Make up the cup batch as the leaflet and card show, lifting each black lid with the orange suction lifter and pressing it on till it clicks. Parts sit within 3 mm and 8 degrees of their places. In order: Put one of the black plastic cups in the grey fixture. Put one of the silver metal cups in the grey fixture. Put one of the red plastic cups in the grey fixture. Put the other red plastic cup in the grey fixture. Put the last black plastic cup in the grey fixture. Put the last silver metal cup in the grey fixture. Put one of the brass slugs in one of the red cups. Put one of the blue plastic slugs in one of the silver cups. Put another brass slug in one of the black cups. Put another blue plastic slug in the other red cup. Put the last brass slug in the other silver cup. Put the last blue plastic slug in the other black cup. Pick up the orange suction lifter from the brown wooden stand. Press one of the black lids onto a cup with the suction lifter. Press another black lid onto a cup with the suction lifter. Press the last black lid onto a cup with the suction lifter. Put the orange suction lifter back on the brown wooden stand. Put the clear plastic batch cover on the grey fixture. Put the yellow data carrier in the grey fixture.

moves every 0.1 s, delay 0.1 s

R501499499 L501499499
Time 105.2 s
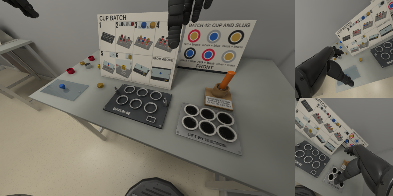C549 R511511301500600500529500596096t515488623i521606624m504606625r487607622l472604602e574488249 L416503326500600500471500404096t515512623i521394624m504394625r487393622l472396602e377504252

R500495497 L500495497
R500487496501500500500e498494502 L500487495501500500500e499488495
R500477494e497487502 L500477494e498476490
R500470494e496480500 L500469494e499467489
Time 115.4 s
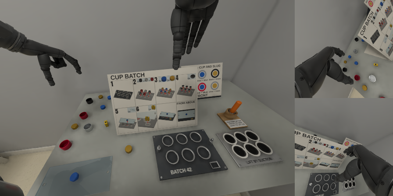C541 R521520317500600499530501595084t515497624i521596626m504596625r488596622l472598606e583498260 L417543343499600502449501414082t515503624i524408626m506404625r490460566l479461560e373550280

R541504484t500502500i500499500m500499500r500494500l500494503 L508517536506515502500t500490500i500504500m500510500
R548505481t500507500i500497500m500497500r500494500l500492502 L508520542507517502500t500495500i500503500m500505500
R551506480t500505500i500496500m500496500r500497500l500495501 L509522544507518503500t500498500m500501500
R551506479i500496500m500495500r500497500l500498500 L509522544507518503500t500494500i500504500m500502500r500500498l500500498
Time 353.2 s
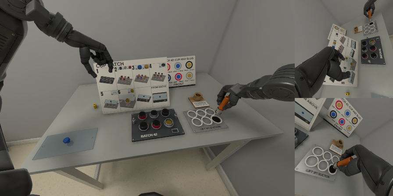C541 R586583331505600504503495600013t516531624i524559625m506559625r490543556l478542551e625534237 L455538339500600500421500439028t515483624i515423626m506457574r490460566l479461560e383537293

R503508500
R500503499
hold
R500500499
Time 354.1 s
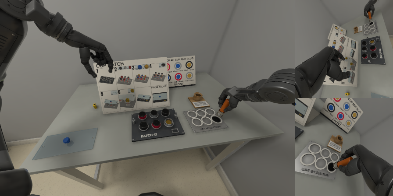C541 R587586331505600503506497600013t516531624i524559625m506559625r490543556l478542551e625535238 L455538339500600500421500439028t515483624i515423626m506457574r490460566l479461560e383537293

R500514498
R500516499
R500515499
R500512499
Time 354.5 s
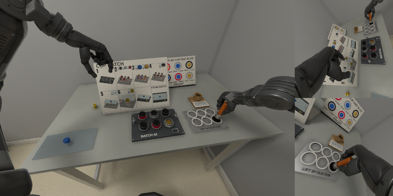C541 R587593331505600504506495600013t516531624i524559625m506559625r490543556l478542551e626538238 L455538339500600500421500439028t515483624i515423626m506457574r490460566l479461560e383537293

R500507499
R500501499
R500494499
R500485499
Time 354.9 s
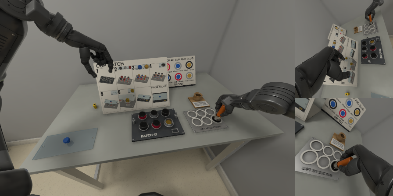C541 R587595331505600505506495600013t516531624i524559625m506559625r490543556l478542551e626539238 L455538339500600500421500439028t515483624i515423626m506457574r490460566l479461560e383537293

R497473499500498500500e498487499
R491463499499496500500e496483501
R476462498498494500500e491480508
R461467497497493500500
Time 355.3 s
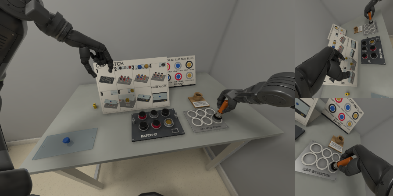C541 R585584331505600504502496600013t516531624i524559625m506559625r490543556l478542551e624533239 L455538339500600500421500439028t515483624i515423626m506457574r490460566l479461560e383537293

R449479496497492499500
R444488497497492499500
R442495496497492500500
R443497496497493500500e476488529
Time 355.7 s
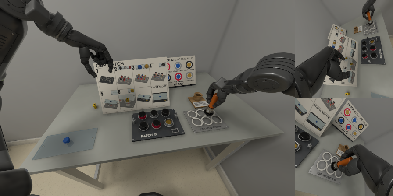C541 R564577330506600500491500600013t516531624i524559625m506559625r490543556l478542551e617527249 L455538339500600499421500439028t515483624i515423626m506457574r490460566l479461560e383537293

R442499495497493500500e472487530
R442500496497492500500e468488531
R444502496497492500500
R447504496497493500500
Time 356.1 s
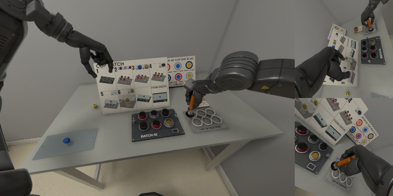C541 R541577329507600496481505598013t516531624i524559625m506559625r490543556l478542551e605522261 L455538339500600500421500439028t515483624i515423626m506457574r490460566l479461560e383537293

R455509496497494500500
R465513497498494500500
R479515498
R491514498500498501500
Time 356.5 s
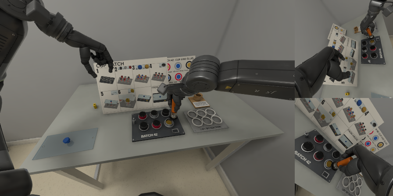C541 R524581328508599493472509596013t516531624i524559625m506559625r490543556l478542551e596523270 L455538339500600499421500439028t515483624i515423626m506457574r490460566l479461560e384537293

R499509498
R501504499
R501501499500500500500
hold
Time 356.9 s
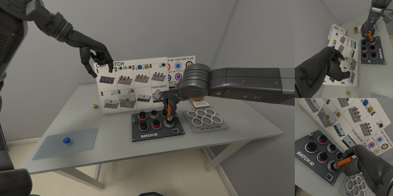C541 R522585328507600493471509595013t516531624i524559625m506559625r490543556l478542551e596525270 L455538339500600500421500439028t515483624i515423626m506457574r490460566l479461560e384537293

hold
hold
R501502499499500501500
R502505499498500501500
